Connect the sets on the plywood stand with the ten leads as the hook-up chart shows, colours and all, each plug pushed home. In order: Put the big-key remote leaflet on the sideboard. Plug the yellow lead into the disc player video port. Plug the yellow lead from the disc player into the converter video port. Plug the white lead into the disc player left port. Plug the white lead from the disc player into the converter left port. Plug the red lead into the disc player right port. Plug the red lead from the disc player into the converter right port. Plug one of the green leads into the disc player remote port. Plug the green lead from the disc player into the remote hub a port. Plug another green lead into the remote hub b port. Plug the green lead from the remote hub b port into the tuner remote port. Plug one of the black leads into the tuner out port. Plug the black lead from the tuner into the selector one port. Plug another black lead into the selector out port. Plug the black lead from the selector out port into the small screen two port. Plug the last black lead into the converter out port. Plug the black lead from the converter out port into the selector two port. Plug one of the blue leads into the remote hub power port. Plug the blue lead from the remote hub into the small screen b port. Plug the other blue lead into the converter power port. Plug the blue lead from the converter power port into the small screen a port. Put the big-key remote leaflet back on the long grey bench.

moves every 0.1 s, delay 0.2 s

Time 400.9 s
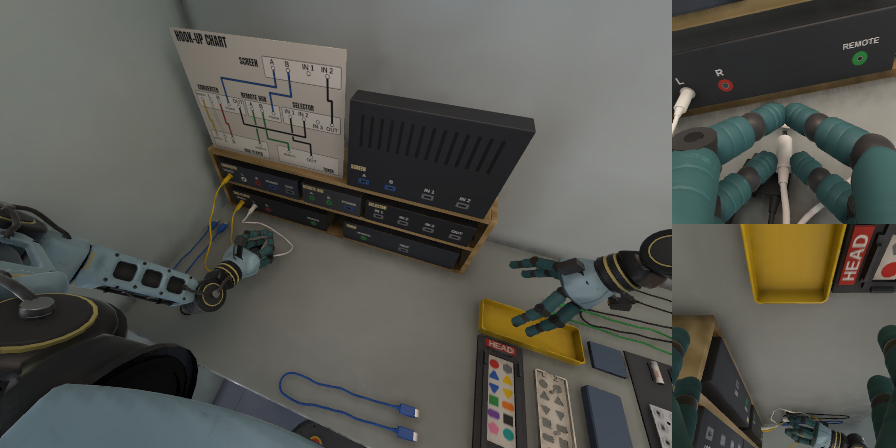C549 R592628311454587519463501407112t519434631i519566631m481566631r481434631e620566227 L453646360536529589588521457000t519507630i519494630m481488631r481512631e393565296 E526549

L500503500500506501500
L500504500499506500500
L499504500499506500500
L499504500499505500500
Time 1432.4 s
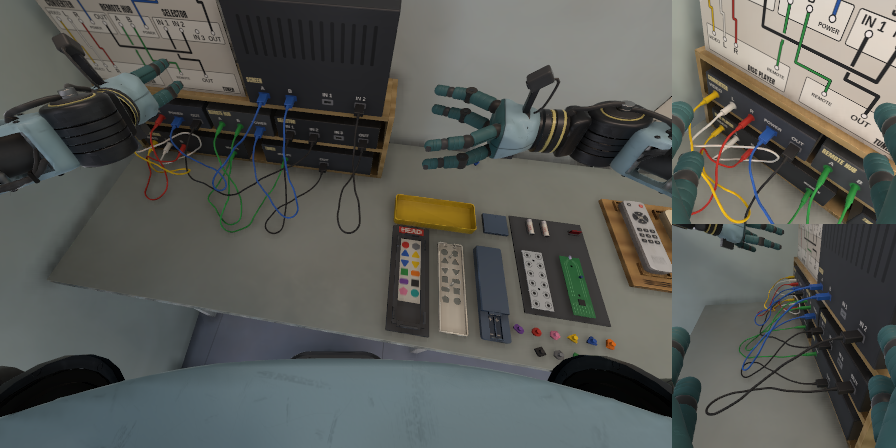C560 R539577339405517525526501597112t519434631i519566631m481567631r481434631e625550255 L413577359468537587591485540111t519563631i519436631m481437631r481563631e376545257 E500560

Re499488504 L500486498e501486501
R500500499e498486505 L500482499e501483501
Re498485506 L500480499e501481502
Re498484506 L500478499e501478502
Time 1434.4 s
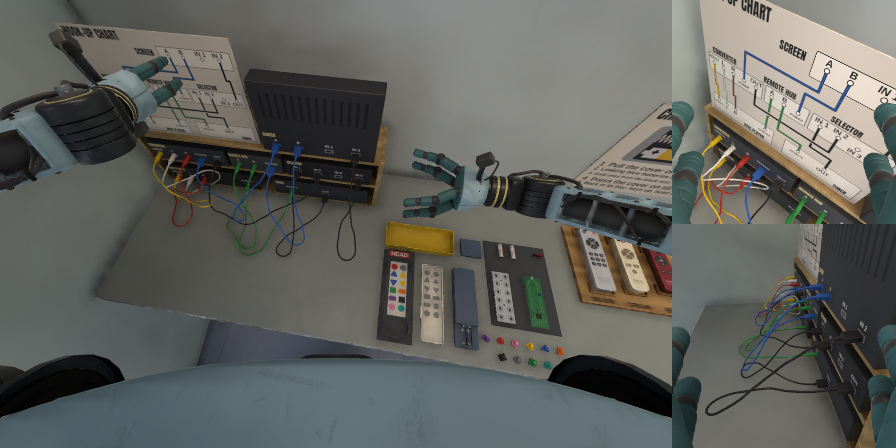C560 R539615339405516525525501597112t519434631i519566631m481567631r481434631e620561266 L414576359468537587591485540111t519563631i519436631m481437631r481563631e376545257 E500560

Re494489507 L500480499e501479502
Re495491505 L500482499e501482502
Re496492504 L500484498e501485502
R500498499e496494504 L500487498e500488501
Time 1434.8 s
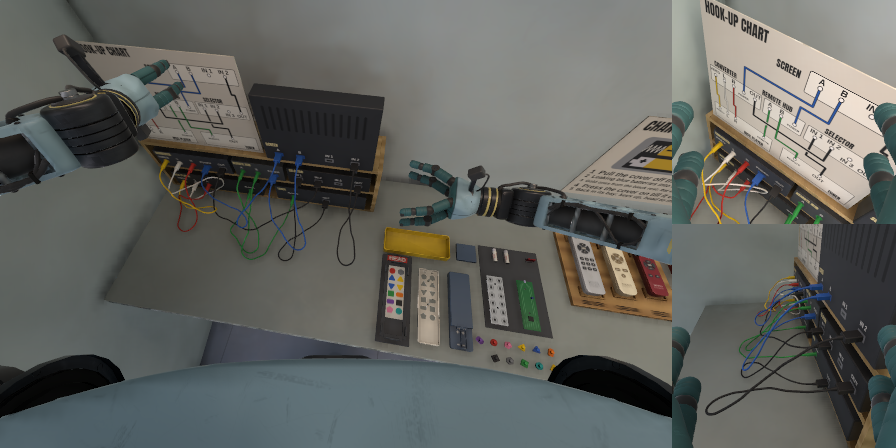C560 R540622339405516525525501597112t519434631i519566631m481567631r481434631e618565268 L413577359468537587591485540111t519563631i519436631m481437631r481563631e376546257 E500560

Re497495503 L500491498e500491501
L500494499
L500496499
hold
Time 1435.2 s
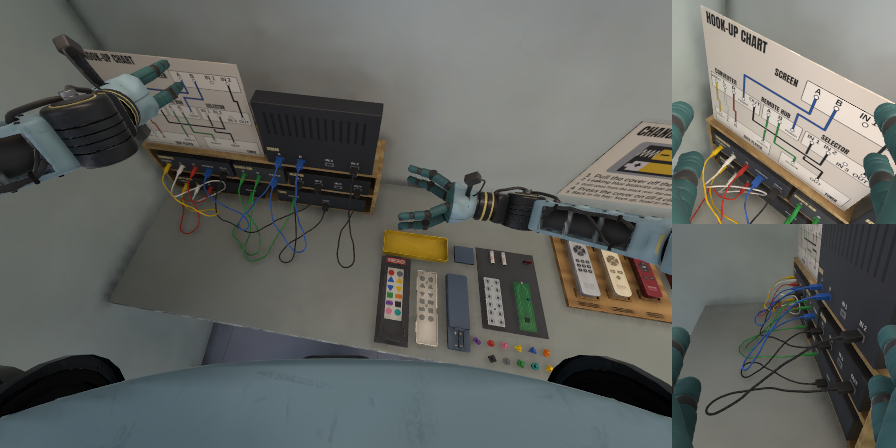C560 R539626339405517525525501597112t519434631i519566631m481567631r481434631e617566269 L413577359468537587591485540111t519563631i519436631m481437631r481563631e376545257 E500560

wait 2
E499499
E489497
E468491
E438482
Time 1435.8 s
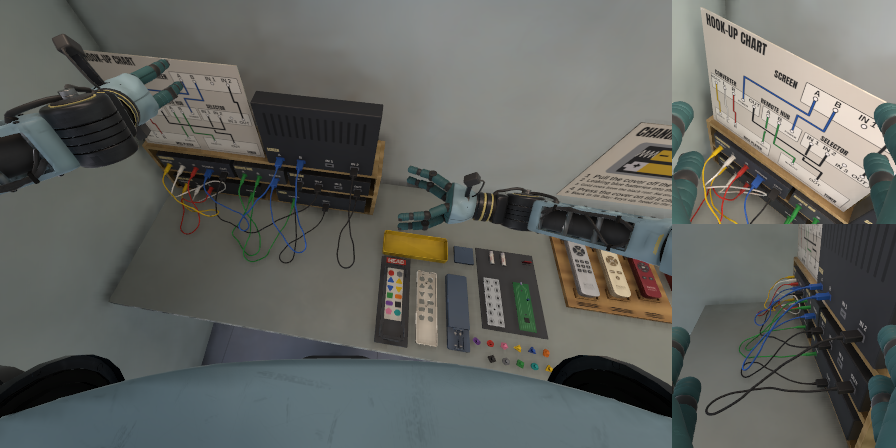C560 R539626339405517525525501597112t519434631i519566631m481567631r481434631e617566269 L413577359468537587590485540111t519563631i519436631m481437631r481563631e376545256 E500560

E407473
E380465
E359459
E346456
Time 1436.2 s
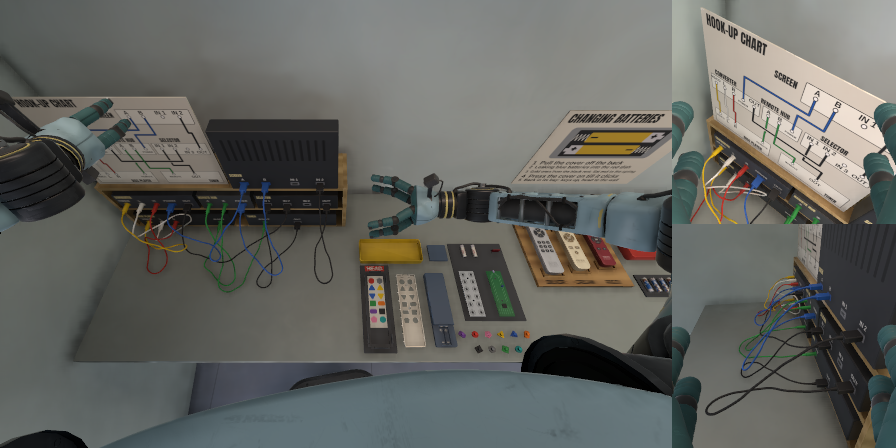C557 R515627344401517503504501600112t519434631i519566631m481567631r481434631e606568293 L387578336450537578580485559111t519563631i519436631m481437631r481563631e373546228 E487557

E343455
E348457
R501499499 E362460
E384467
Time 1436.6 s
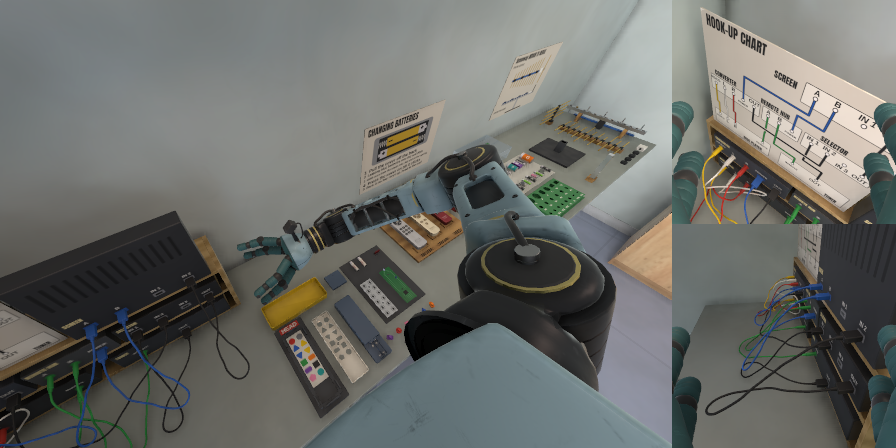C546 R444631327419517444443501582112t519434631i519566631m481567631r481434631e547571341 L347582244413537532528485595111t519563631i519436631m481437631r481563631e401550150 E450546

E413475
E447485
hold
hold
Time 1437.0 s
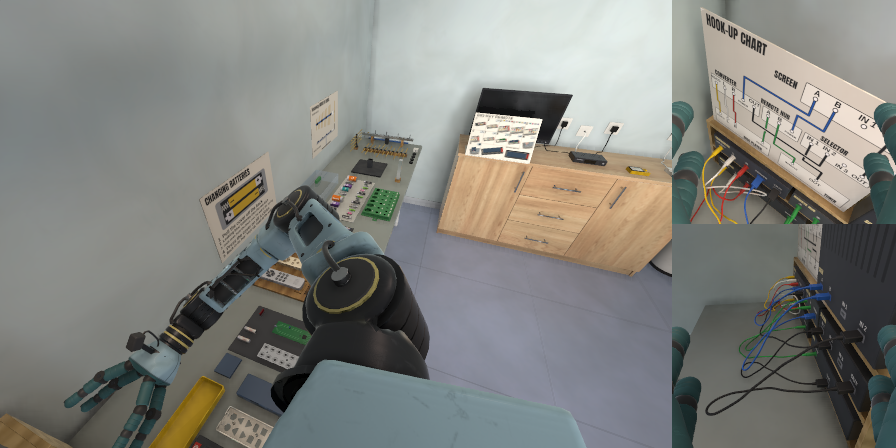C536 R399635279463517409407501538112t519434631i519566631m481567631r481434631e478575347 L363586156409537479472485595111t519563631i519436631m481437631r481563631e459554106 E417536

hold
hold
hold
hold
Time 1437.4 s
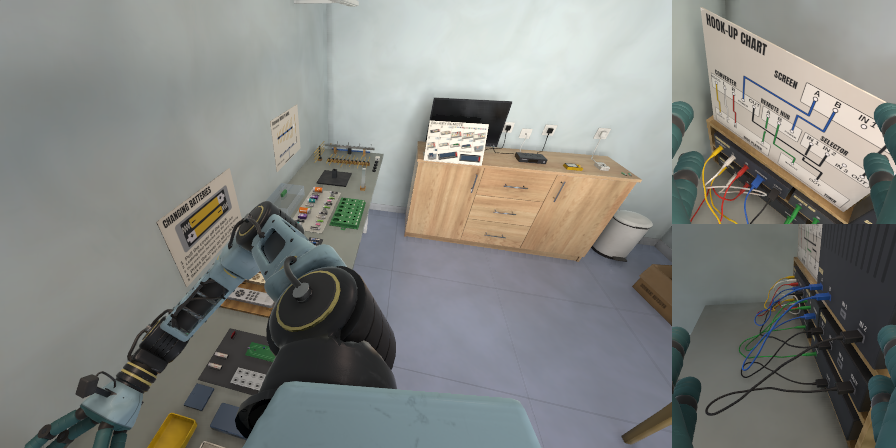C535 R396635273468517407405501532112t519434631i519566631m481567631r481434631e471576345 L367586149411537474467485593111t519563631i519436631m481437631r481563631e466554104 E414536

hold
B496497496
B487491486
B477483475
B468477465
B459471457
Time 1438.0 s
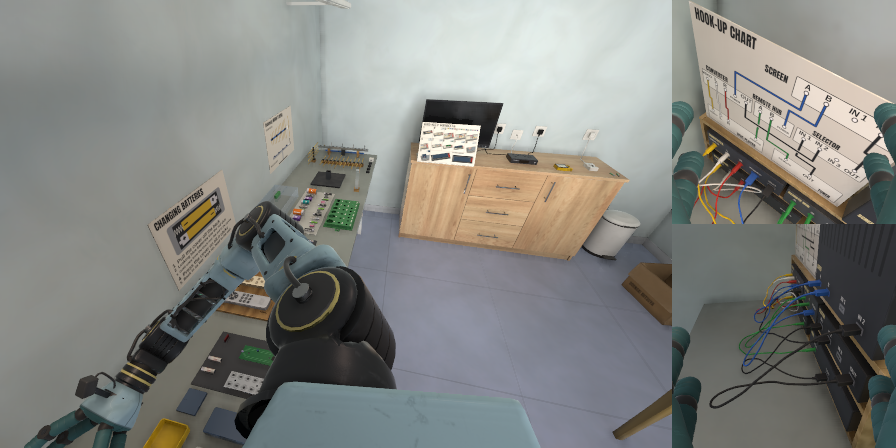C535 R397635274468517407405501532112t519434631i519566631m481567631r481434631e471576346 L368588149411538475467484593111t519563631i519436631m481437631r481563631e469554104 E414536

B453468451
B450466447
B449465446
B450466448
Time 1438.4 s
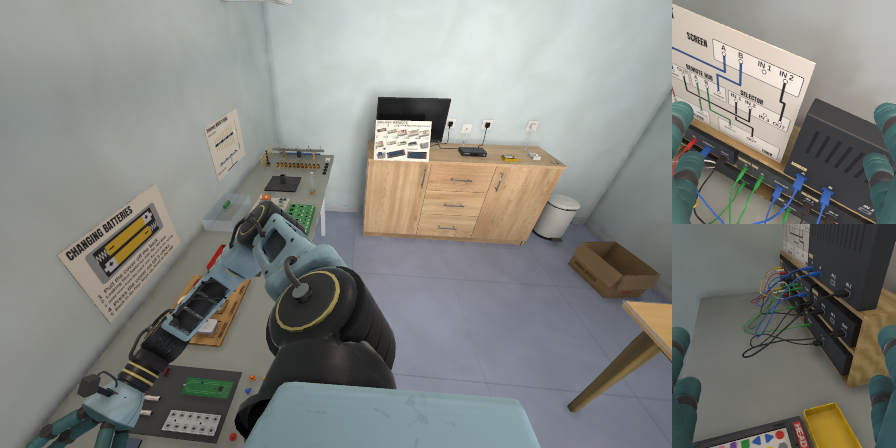C536 R396635273468516407405501532112t519434631i519566631m481567631r481434631e472575344 L367586148411537474467485593111t519563631i519436631m481437631r481563631e467554103 E414536

B454469452
B460472457
B468477466
B478484476
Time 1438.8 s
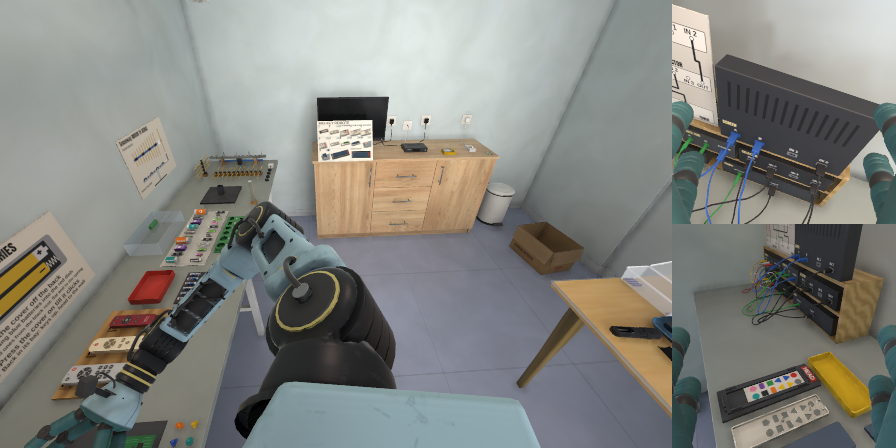C536 R396635273468516407405501532112t519434631i519566631m481567631r481434631e466576342 L367586148411537474467485593111t519563631i519436631m481437631r481563631e465554101 E414536

B488492487
B498497494
B504495493
B509490486
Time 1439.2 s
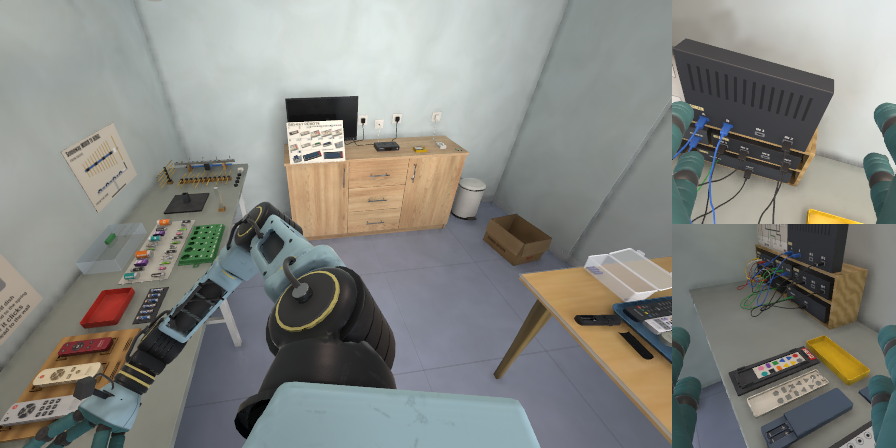C536 R395635272468516407405501532112t519434631i519566631m481567631r481434631e469576343 L366586148411537474467485593111t519563631i519436631m481437631r481563631e464554102 E414536

B513484478
B517478471
B520472464
B523468456
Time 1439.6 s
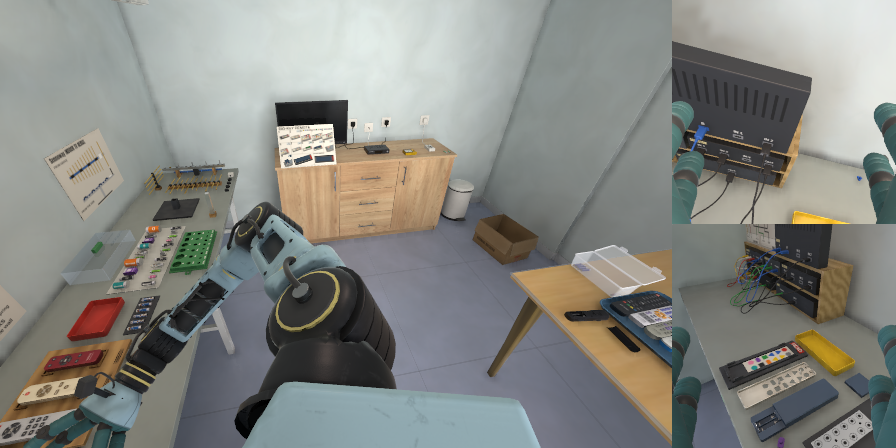C535 R395635274468517407405501532112t519434631i519566631m481567631r481434631e470576345 L367587149411537475467484593111t519563631i519436631m481437631r481563631e468554105 E414536

B527463450
B530459445
B532455440
B534451434
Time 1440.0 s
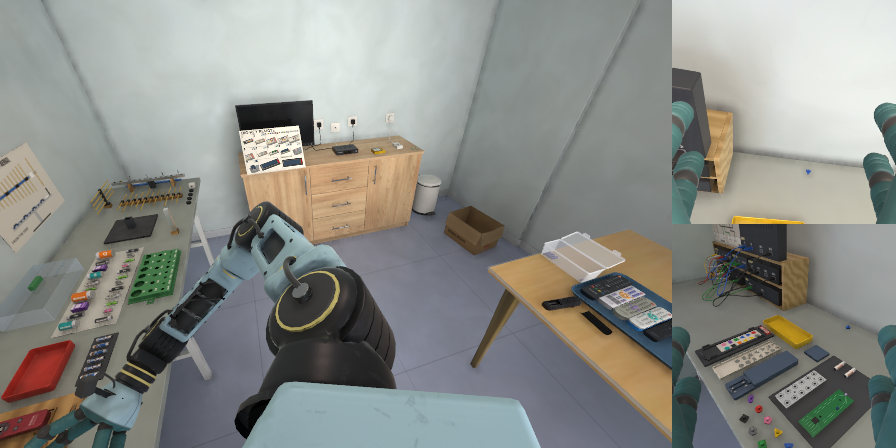C535 R396635273468517407405501532112t519434631i519566631m481567631r481434631e470576342 L367586149411537474467485593111t519563631i519436631m481437631r481563631e470554101 E414536

B536448430
B538446427
B539444425
B540442423
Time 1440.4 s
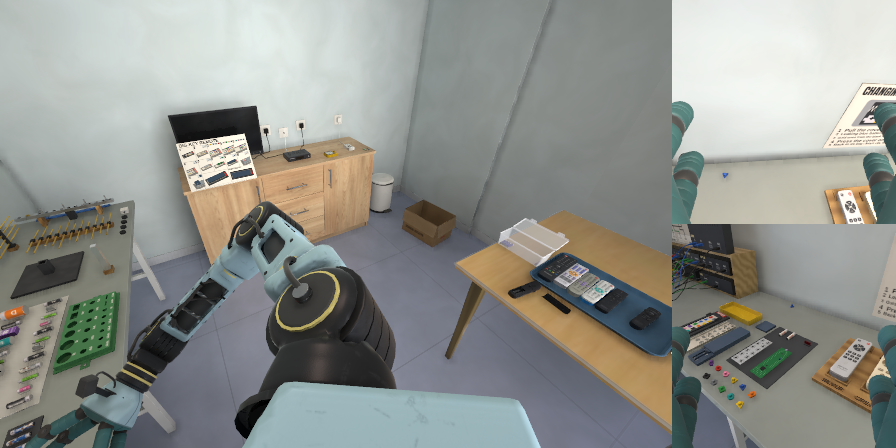C535 R396635273468517407405501532112t519434631i519566631m481567631r481434631e472576346 L367587149411537474467485593111t519563631i519436631m481437631r481563631e467554104 E414536

B541441422
B541441422
B540441422
B539442423
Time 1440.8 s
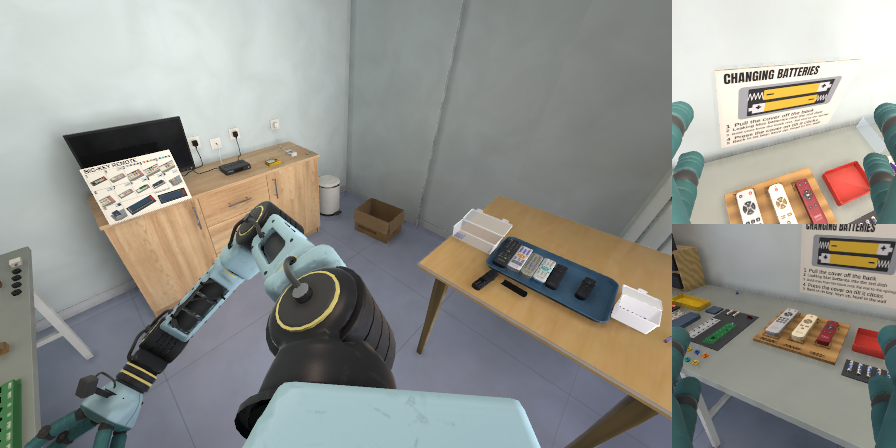C535 R396635273468517407405501532112t519434631i519566631m481567631r481434631e471575341 L367587149411537474467485593111t519563631i519436631m481437631r481563631e473554100 E414536

B538444426
B537447429
B536449432
B534452436
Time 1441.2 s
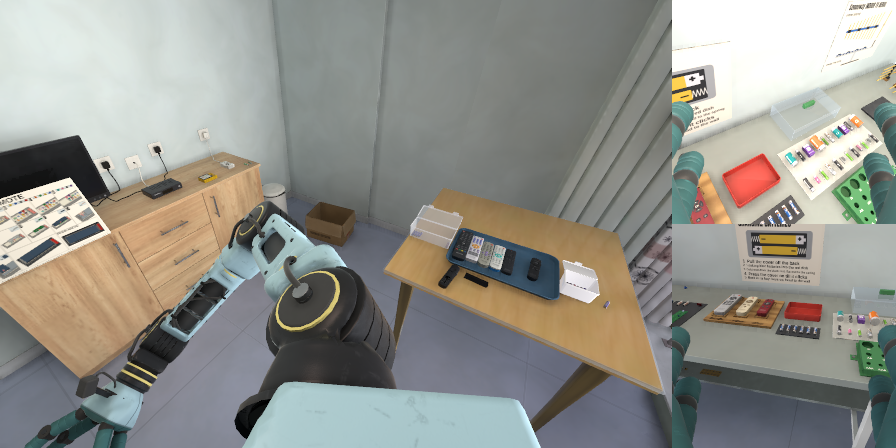C536 R397635273468517407405501532112t519434631i519566631m481567631r481434631e471575341 L368586149411537474467485593111t519563631i519436631m481437631r481563631e473554099 E414536

B531456441
B528461446
B526465452
B523470458
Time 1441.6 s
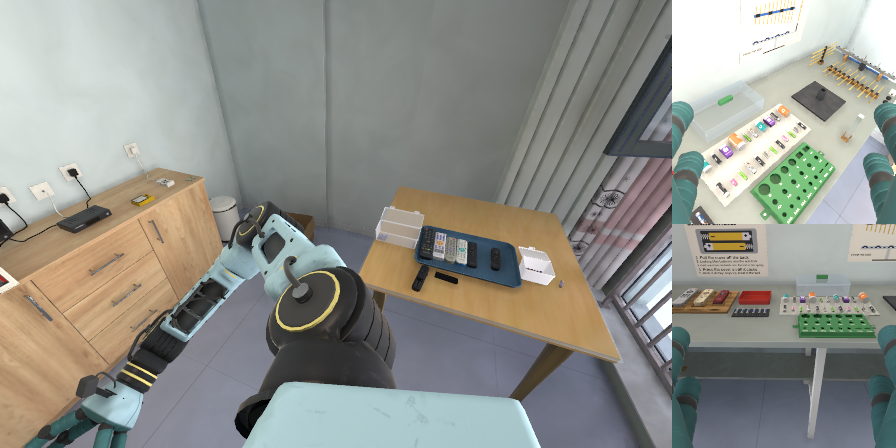C536 R397635273468517407405501532112t519434631i519566631m481567631r481434631e472575341 L367586149411537474467485593111t519563631i519436631m481437631r481563631e472554100 E414536

B519475465
B515480473
B511485480
B507491488
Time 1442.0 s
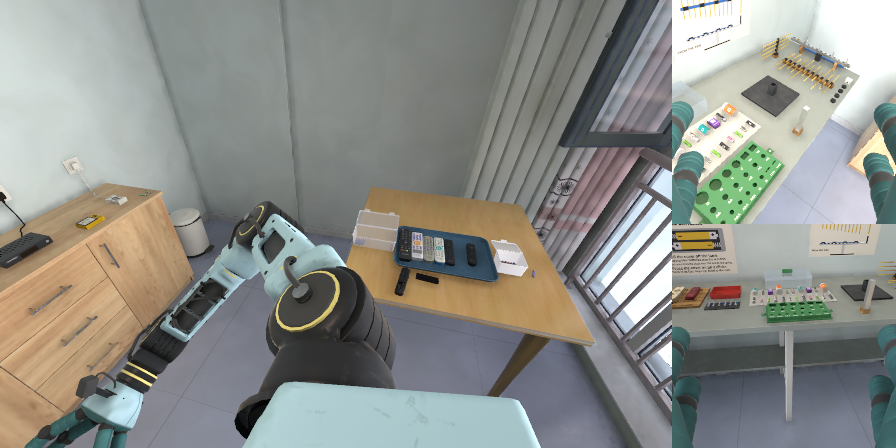C536 R396635272468516407405501532112t519434631i519566631m481567631r481434631e472575343 L367586148411537474467485593111t519563631i519436631m481437631r481563631e469554101 E414536

B503496495
B502499499
B505500500
B509499499
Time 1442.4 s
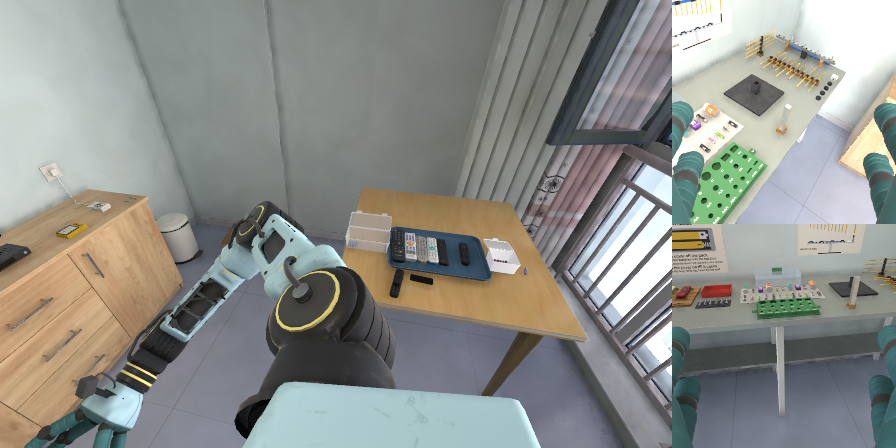C536 R396635273468517407405501532112t519434631i519566631m481567631r481434631e471575345 L367586148411537474467485593111t519563631i519436631m481437631r481563631e467554103 E414536

B513498498
B517497498
B521496498
B524495497
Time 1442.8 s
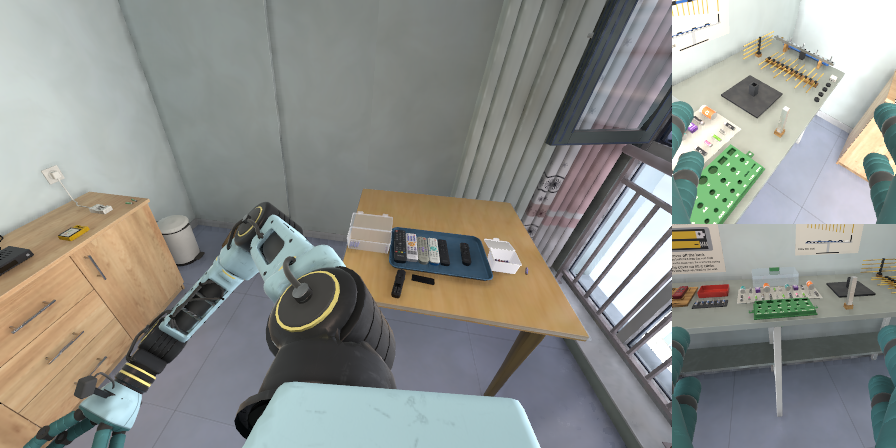C535 R395635273468517407405501532112t519434631i519566631m481567631r481434631e470576345 L366586149411537474467485593111t519563631i519436631m481437631r481563631e465554104 E414536

B528494496
B531494496
B534494496
B537493495
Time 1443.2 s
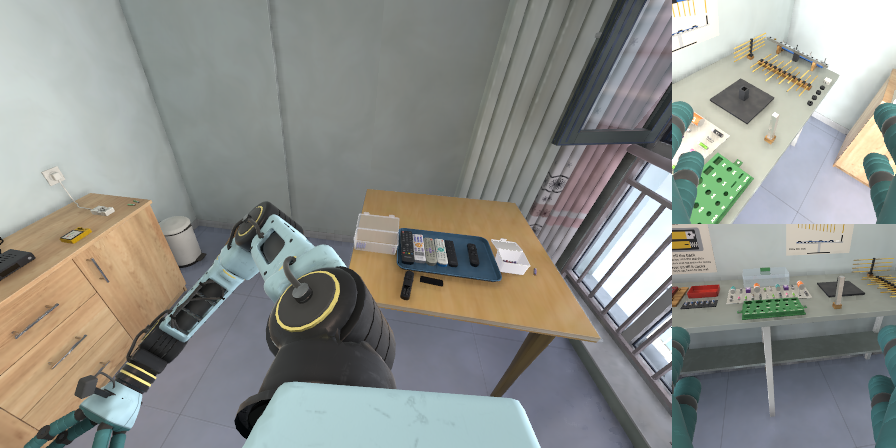C535 R395635273468517407405501532112t519434631i519566631m481567631r481434631e472576345 L367586149411537474467485593111t519563631i519436631m481437631r481563631e467554104 E414536

B540492495
B543491494
B545491494
B548491494
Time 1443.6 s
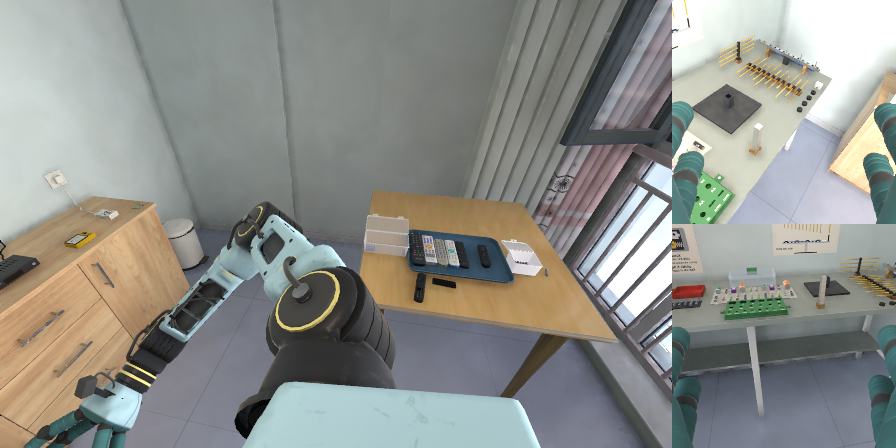C535 R395635273468517407405501532112t519434631i519566631m481567631r481434631e473576344 L367586149411537474467485593111t519563631i519436631m481437631r481563631e468554104 E414536

B550490494
B552490493
B553490493
B555489493
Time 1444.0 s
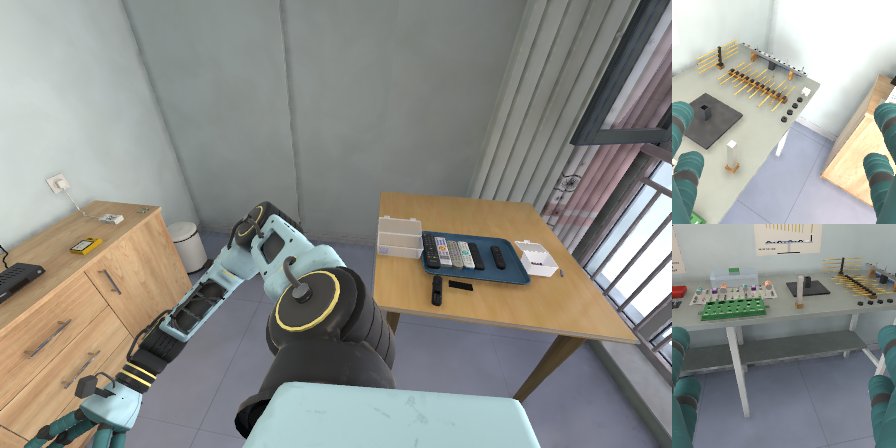C535 R396635273468517407405501532112t519434631i519566631m481567631r481434631e473576344 L367586149411537474467485593111t519563631i519436631m481437631r481563631e469554103 E414536

B557488493
B558489492
B558489492
B558488492
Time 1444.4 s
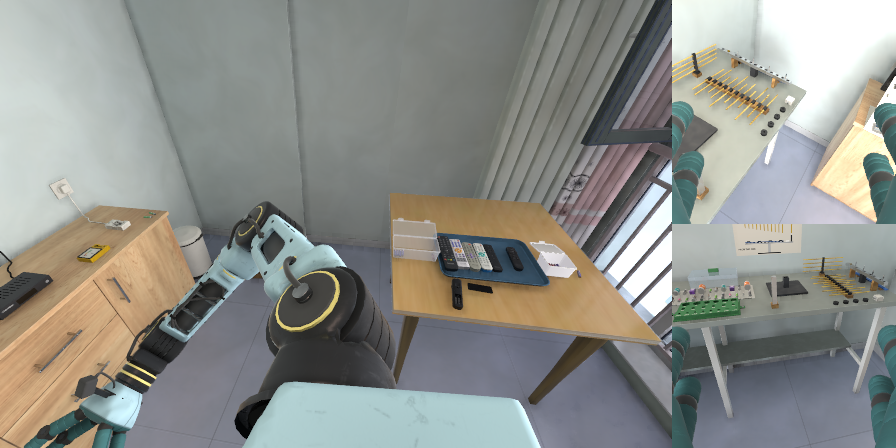C535 R396635273468517407405501532112t519434631i519566631m481567631r481434631e474576344 L367586149411537474467485593111t519563631i519436631m481437631r481563631e469554103 E414536

B559488493
B559489493
B559489492
B558488492
